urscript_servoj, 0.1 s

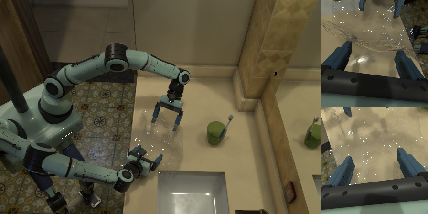R joints -19 75 17 51 30 56 75, 393 286 830, -30 84 -46, 94 34 0, 93. L joints 21 34 -38 78 51 87 39, 345 420 868, 25 -66 -71, -94 -35 0, 93. Torso joints 280. Camera 918 -159 1961, -46 45 -77, 69 73 1
servoj([-0.3381, 1.3025, 0.2959, 0.8928, 0.5296, 0.9813, 1.3013]) # right
rq_move(4) # right
servoj([0.3642, 0.5905, -0.6715, 1.3578, 0.8871, 1.5154, 0.6723]) # left
rq_move(2) # left
set_torso([0.280])

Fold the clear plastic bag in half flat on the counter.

servoj([-0.2771, 1.2369, 0.3017, 0.9940, 0.5318, 0.9818, 1.2571]) # right
servoj([0.3637, 0.5905, -0.6719, 1.3575, 0.8865, 1.5149, 0.6733]) # left
